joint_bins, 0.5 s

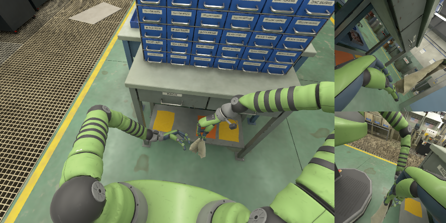R joints 31 49 35 121 -18 30 -70, 436 -114 730, -24 0 -97, 0 100 0, 0, tips 16 33 146, 14 46 146, 7 36 68. L joints 30 99 14 79 -122 -55 95, 466 -41 544, -53 -84 -8, -85 53 0, 19, tips 16 -17 147, 15 -66 144, 6 -36 77. Torso joints 394. Camera 45 11 1496, 56 9 -82, 15 -99 0

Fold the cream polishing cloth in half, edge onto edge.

128 131 126 127 126 126 128 1 128 128 128 128 128 128 128 128 128 128 131 127 123 127 126 129 40 128 128 128 128 128 128 128 128 128 162
